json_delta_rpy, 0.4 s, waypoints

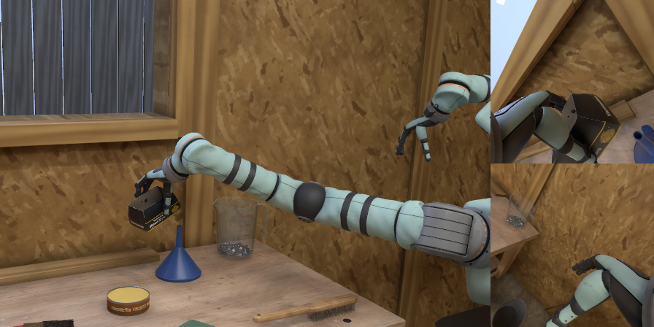R 405 10 306, 0 0 -100, 100 0 0, 81, tips 13 -10 103, 18 89 104, 3 89 105. L 618 646 185, 24 9 -97, -89 -39 -26, 65, tips 11 5 104, 18 -72 105, 3 -74 105. Camera -699 1206 568, 83 -52 -19, -52 -85 4

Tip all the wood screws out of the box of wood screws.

{"right": {"position": {"x": -0.3, "y": -0.3, "z": 0.2}}, "left": {"position": {"x": -10.9, "y": 52.6, "z": -67.3}, "rotation": {"roll": 15.2, "pitch": 4.0, "yaw": 2.5}, "grip": 0.63, "thumb": {"thumb_x": 3.2, "thumb_y": -39.0, "thumb_z": -2.1}, "index": {"index_x": -0.6, "index_y": 23.6, "index_z": -3.8}, "middle": {"middle_x": 0.2, "middle_y": 10.8, "middle_z": -1.6}}}
